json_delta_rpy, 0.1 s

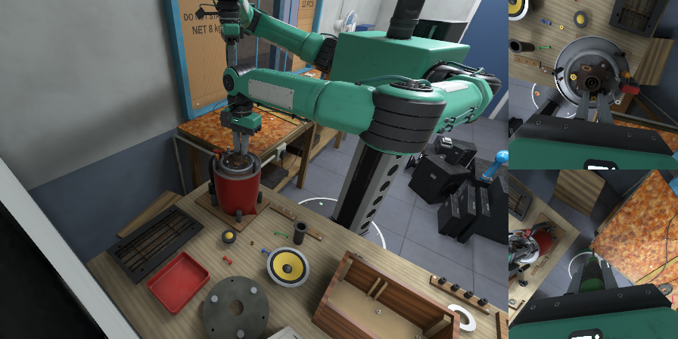R 499 -296 402, 0 0 -100, -26 -97 0, 29. L 582 -30 217, 0 0 -100, 51 -86 0, 15. Base. Camera 837 515 602, -39 -69 -61, -88 46 4

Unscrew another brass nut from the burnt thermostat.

{"right": {"grip": 0.00}, "left": {"position": {"x": -0.8, "y": -0.5, "z": -0.9}, "rotation": {"roll": 0.2, "pitch": 0.1, "yaw": -6.3}}}
